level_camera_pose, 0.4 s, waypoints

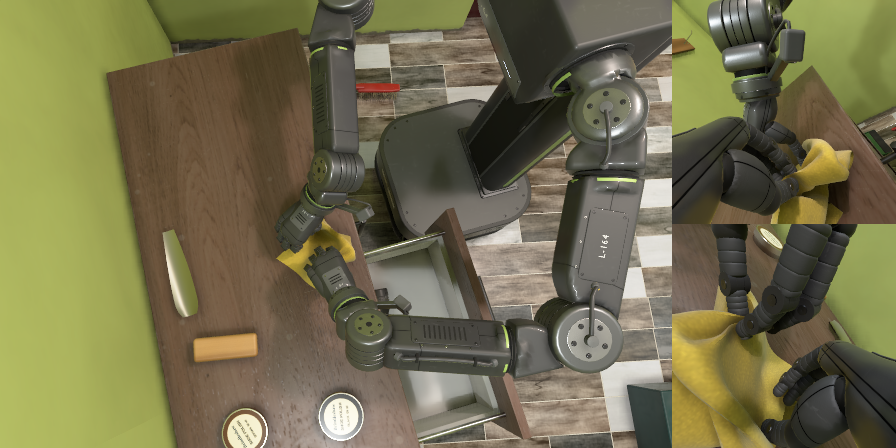R -51 906 174, 0 100 0, -72 0 -70, 22, tips 13 22 104, 18 57 105, 4 56 105, -10 57 102, -23 59 91. L 0 855 118, -13 96 25, 44 28 -85, 0, tips 13 -38 102, 18 -50 105, 3 -47 104, -10 -44 102, -23 -45 92. Camera 1719, 1 98 22, 100 -1 0
R487726293500600500428500430022t500500500i500500500m500500500r500500500l500500500 L500714279487596525544528415000t500500500i500500500m500500500r500500500l500500500

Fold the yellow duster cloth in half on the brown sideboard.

R487727295500600500428500430022i500499500m500500501 L499714281t500493497i499508497m500501499r500499500
